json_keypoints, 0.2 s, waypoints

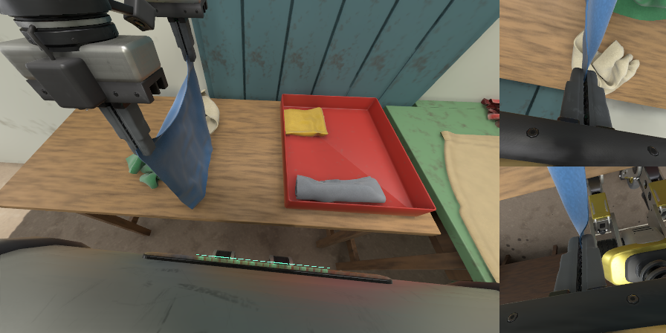R 246 171 1085, -19 -1 -98, 3 -100 1, 2. L 509 179 1086, 6 0 -100, -2 100 0, 2. Base. Head 5 58. Camera 108 6 1269, 53 5 -85, 9 -100 0
{"right": {"points": [268.9, 172.8, 1203.1, 245.2, 182.3, 1085.3, 245.9, 160.4, 1085.4]}, "left": {"points": [501.3, 178.4, 1205.4, 508.6, 189.9, 1085.7, 509.1, 168.0, 1085.6]}, "base": [0.0, 0.0, 0.000], "head": [0.088, 1.011]}

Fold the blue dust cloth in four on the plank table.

{"right": {"points": [270.0, 130.9, 1158.4, 245.6, 142.0, 1040.8, 246.4, 118.7, 1040.8]}, "left": {"points": [501.8, 138.8, 1160.4, 510.2, 149.4, 1040.7, 510.9, 127.8, 1040.7]}, "base": [0.1, 0.0, 0.001]}
